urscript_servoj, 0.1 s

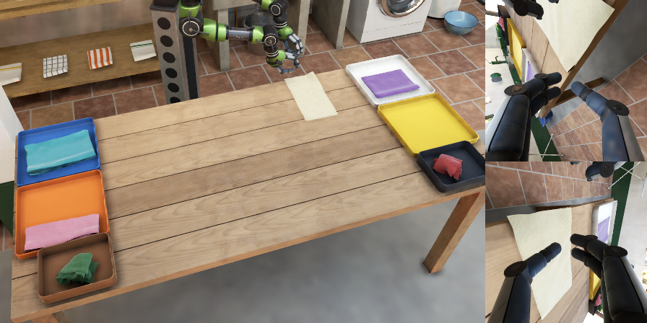R joints -17 -10 93 3 -72 -14, 481 -67 99, 66 40 -63, 54 32 77, 13, tips 0 -15 146, 12 14 147, -12 14 147. L joints -18 -10 92 2 -71 -13, 480 59 97, 67 -40 -63, -54 33 -78, 13, tips 0 16 145, 12 -15 147, -12 -14 147. Torso joints 810. Base. Camera 652 -1843 1393, -15 65 -74, 97 23 0
servoj([-0.2986, -0.1826, 1.6247, 0.0471, -1.2595, -0.2507]) # right
rq_move(229) # right
set_thumb([0.000, -0.015, 0.146]) # right
set_index([0.012, 0.014, 0.147]) # right
set_middle([-0.012, 0.014, 0.147]) # right
servoj([-0.3162, -0.1807, 1.6141, 0.0425, -1.2443, -0.2346]) # left
rq_move(228) # left
set_thumb([0.000, 0.016, 0.145]) # left
set_index([0.012, -0.015, 0.147]) # left
set_middle([-0.012, -0.014, 0.147]) # left
set_torso([0.810])
set_base([0.000, 0.000, 0.0000])

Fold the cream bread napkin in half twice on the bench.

servoj([-0.2971, -0.1812, 1.6225, 0.0471, -1.2591, -0.2519]) # right
rq_move(228) # right
set_index([0.012, 0.015, 0.147]) # right
set_middle([-0.012, 0.015, 0.147]) # right
servoj([-0.3168, -0.1786, 1.6116, 0.0425, -1.2448, -0.2344]) # left
set_thumb([0.000, 0.015, 0.145]) # left
set_index([0.012, -0.014, 0.147]) # left
set_middle([-0.012, -0.015, 0.147]) # left
set_base([0.003, 0.041, -0.0847])
